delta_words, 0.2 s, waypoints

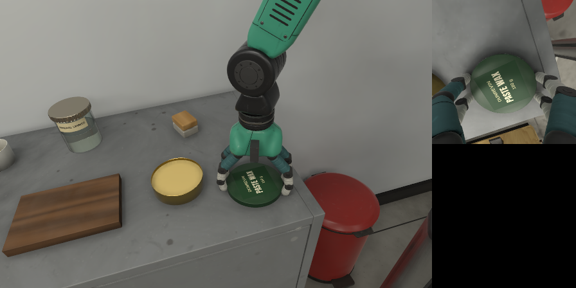R 48 433 397, 0 100 0, 99 0 -16, 107, tips 19 -63 148, 18 59 147, -18 61 147, -18 -62 146. Camera 447, -5 64 77, 100 7 0

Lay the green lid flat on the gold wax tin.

R left 2 up 18 away 1 tipaway 0 close 15t500505501i500489502m500487502r500514502
